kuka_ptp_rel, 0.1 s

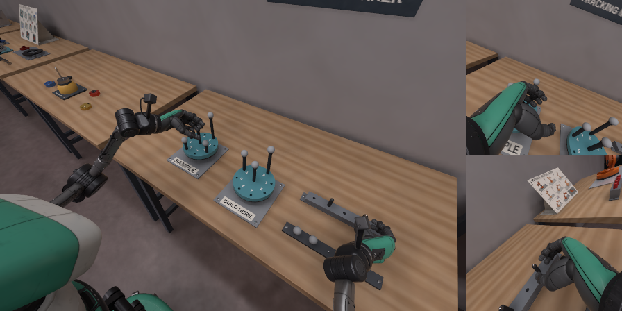R joints 113 77 -96 92 -142 41 -48, 720 -476 72, 80 31 -51, 36 -93 0, 24, tips 15 27 124, 24 66 126, 6 66 125, -10 40 66, -21 39 60. L joints 81 31 -30 109 39 -85 94, 657 93 199, 42 -69 -58, -85 -52 1, 52, tips 15 -14 125, 21 -80 126, 4 -81 125, -12 -81 122, -27 -83 109. Torso joints 112. Base. Camera 273 -346 652, 56 43 -71, 59 -81 -3

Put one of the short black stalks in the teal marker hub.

R: PTP_REL {A1 -0.03, A2 -0.08, A3 0.00, A4 -0.26, A5 0.10, A6 -0.16, A7 -0.13}
R: GRIP(23.5)
L: GRIP(51.7)
